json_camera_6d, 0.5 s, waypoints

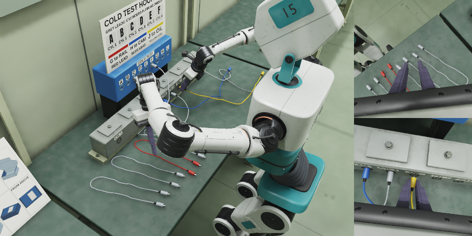R 33 -155 1679, -36 49 79, 56 -56 61, 13. L -65 116 1204, 15 91 39, -90 29 -34, 27. Base. Camera 1103, 1 -73 -68
{"right": {"position": [0.033, -0.155, 1.679], "rotation": [-0.745, -0.664, 0.071, 0.559, -0.561, 0.610], "gripper": 0.013}, "left": {"position": [-0.065, 0.116, 1.204], "rotation": [0.417, 0.296, -0.860, -0.897, 0.289, -0.335], "gripper": 0.027}, "base": [0.000, 0.000, 0.000]}

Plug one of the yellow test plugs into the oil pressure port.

{"right": {"position": [0.027, -0.159, 1.681], "rotation": [-0.742, -0.666, 0.069, 0.560, -0.561, 0.610], "gripper": 0.000}, "left": {"position": [-0.065, 0.115, 1.204], "rotation": [0.416, 0.295, -0.860, -0.897, 0.289, -0.335], "gripper": 0.027}, "base": [0.000, 0.000, 0.000]}
